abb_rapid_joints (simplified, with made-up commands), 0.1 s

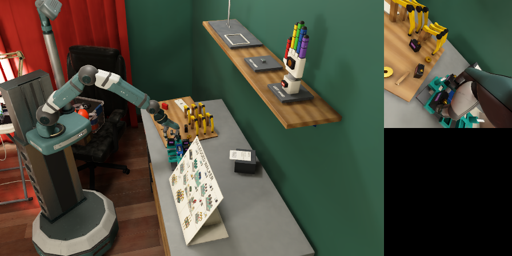R joints -41 42 86 20 -9, 541 436 105, 0 -13 -99, 66 75 -10, 21, tips 16 21 124, 15 70 125, 6 45 63. Torso joints 602. Base. Camera 1591 -662 1258, -52 63 -58, 77 64 0
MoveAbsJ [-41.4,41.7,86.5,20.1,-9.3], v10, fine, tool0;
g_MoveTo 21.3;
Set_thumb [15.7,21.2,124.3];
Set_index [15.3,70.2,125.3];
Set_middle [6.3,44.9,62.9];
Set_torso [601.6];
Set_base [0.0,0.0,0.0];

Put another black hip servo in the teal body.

MoveAbsJ [-41.4,42.3,86.3,19.7,-9.3], v30, fine, tool0;
g_MoveTo 5.7;
Set_thumb [17.7,42.4,119.2];
Set_index [17.9,50.5,119.5];
Set_middle [6.4,44.9,62.8];
Set_base [-0.1,0.0,0.0];
